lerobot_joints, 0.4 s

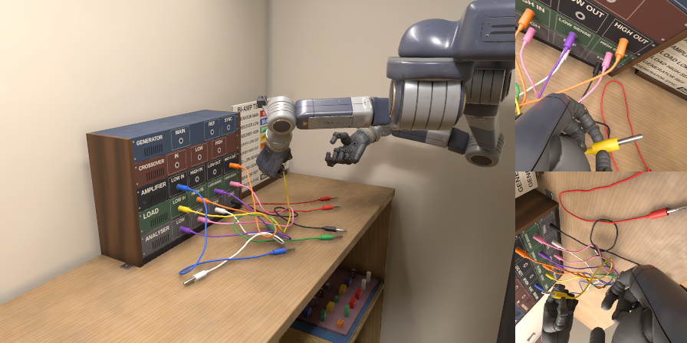R joints 81 48 -85 96 112 -70 99, 454 -147 1030, 17 95 27, 17 24 -95, 12, tips 17 28 107, 17 66 108, 7 44 74, -10 41 66, -21 39 59. L joints -63 78 94 99 -39 -84 26, 521 -7 996, 5 -87 -49, -63 -41 66, 2, tips 18 -34 106, 18 -57 108, 7 -45 63, -10 -43 55, -22 -41 51. Torso joints 613. Base. Camera -133 907 1311, 61 -74 -28, -78 -63 -1
{"right_j1.pos": 81.3, "right_j2.pos": 47.5, "right_j3.pos": -85.0, "right_j4.pos": 96.1, "right_j5.pos": 112.0, "right_j6.pos": -70.2, "right_j7.pos": 99.2, "right_grip.pos": 13, "right_thumb_x.pos": 17.2, "right_thumb_y.pos": 27.7, "right_thumb_z.pos": 106.6, "right_index_x.pos": 17.3, "right_index_y.pos": 66.0, "right_index_z.pos": 108.0, "right_middle_x.pos": 6.5, "right_middle_y.pos": 43.6, "right_middle_z.pos": 73.8, "right_ring_x.pos": -10.0, "right_ring_y.pos": 40.6, "right_ring_z.pos": 66.0, "right_little_x.pos": -21.0, "right_little_y.pos": 39.0, "right_little_z.pos": 59.4, "left_j1.pos": -63.2, "left_j2.pos": 77.9, "left_j3.pos": 94.4, "left_j4.pos": 98.9, "left_j5.pos": -39.1, "left_j6.pos": -84.0, "left_j7.pos": 25.7, "left_grip.pos": 2, "left_thumb_x.pos": 17.6, "left_thumb_y.pos": -34.0, "left_thumb_z.pos": 106.5, "left_index_x.pos": 18.5, "left_index_y.pos": -57.2, "left_index_z.pos": 107.6, "left_middle_x.pos": 6.7, "left_middle_y.pos": -45.1, "left_middle_z.pos": 62.5, "left_ring_x.pos": -9.9, "left_ring_y.pos": -43.3, "left_ring_z.pos": 55.5, "left_little_x.pos": -21.7, "left_little_y.pos": -41.5, "left_little_z.pos": 50.5, "t1.pos": 612.7, "forward.pos": 0.0, "left.pos": 0.0, "turn_left.pos": 0.0}

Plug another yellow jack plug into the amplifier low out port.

{"right_j1.pos": 81.3, "right_j2.pos": 47.5, "right_j3.pos": -85.0, "right_j4.pos": 96.1, "right_j5.pos": 112.0, "right_j6.pos": -70.2, "right_j7.pos": 99.2, "right_grip.pos": 13, "right_thumb_x.pos": 17.2, "right_thumb_y.pos": 27.3, "right_thumb_z.pos": 106.1, "right_index_x.pos": 17.2, "right_index_y.pos": 65.9, "right_index_z.pos": 107.9, "right_middle_x.pos": 6.5, "right_middle_y.pos": 43.6, "right_middle_z.pos": 73.3, "right_ring_x.pos": -10.0, "right_ring_y.pos": 40.7, "right_ring_z.pos": 66.0, "right_little_x.pos": -20.7, "right_little_y.pos": 38.9, "right_little_z.pos": 59.4, "left_j1.pos": -60.5, "left_j2.pos": 80.4, "left_j3.pos": 95.0, "left_j4.pos": 97.9, "left_j5.pos": -45.4, "left_j6.pos": -81.2, "left_j7.pos": 40.0, "left_grip.pos": 0, "left_thumb_x.pos": 18.4, "left_thumb_y.pos": -42.8, "left_thumb_z.pos": 102.2, "left_index_x.pos": 20.4, "left_index_y.pos": -49.2, "left_index_z.pos": 103.2, "left_middle_x.pos": 6.7, "left_middle_y.pos": -44.4, "left_middle_z.pos": 63.2, "left_ring_x.pos": -10.1, "left_ring_y.pos": -43.5, "left_ring_z.pos": 55.3, "left_little_x.pos": -21.3, "left_little_y.pos": -41.5, "left_little_z.pos": 50.5, "t1.pos": 612.6, "forward.pos": 0.0, "left.pos": 0.1, "turn_left.pos": 0.0}
